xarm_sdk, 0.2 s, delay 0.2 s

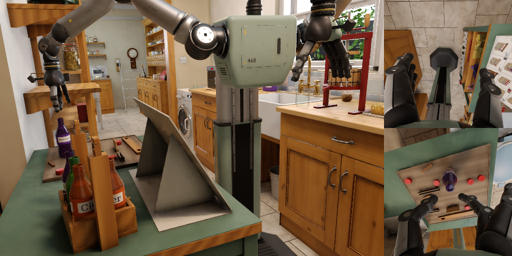R -103 -795 1072, 1 0 -100, -100 6 -1, 41, tips 0 -30 145, 23 103 129, 0 29 146, -23 101 130. L 483 -42 1176, 0 0 -100, 0 -100 0, 126, tips 0 76 145, 23 -74 147, 0 -74 147, -23 -74 147. Base. Camera 1136 -601 1227, -93 27 -23, 29 96 -5
right.set_servo_cartesian([-103.3, -795.5, 1071.7, -179.5, 0.3, -93.4])
right.set_gripper_position(275)
right.move_thumb(0.0, -29.8, 144.7)
right.move_index(23.0, 102.6, 129.0)
right.move_middle(0.0, 28.7, 146.1)
right.move_ring(-23.0, 101.2, 130.5)
left.set_servo_cartesian([482.8, -41.7, 1175.9, -179.9, 0.1, 0.0])
left.set_gripper_position(850)
left.move_thumb(0.0, 75.7, 144.9)
left.move_index(23.0, -74.1, 146.5)
left.move_middle(0.0, -74.1, 146.5)
left.move_ring(-23.0, -74.1, 146.5)
base.move(0.0, 0.0, 0.0)

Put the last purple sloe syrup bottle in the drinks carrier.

right.set_servo_cartesian([-109.4, -796.3, 1052.4, -179.7, -0.1, -93.9])
right.set_gripper_position(276)
right.move_thumb(0.0, -29.2, 145.2)
right.move_index(23.0, 102.9, 128.6)
right.move_middle(0.0, 28.8, 146.1)
right.move_ring(-23.0, 103.5, 128.2)
left.set_servo_cartesian([483.5, -42.0, 1175.5, -179.9, 0.1, 0.0])
base.move(0.0, 0.1, 0.0)
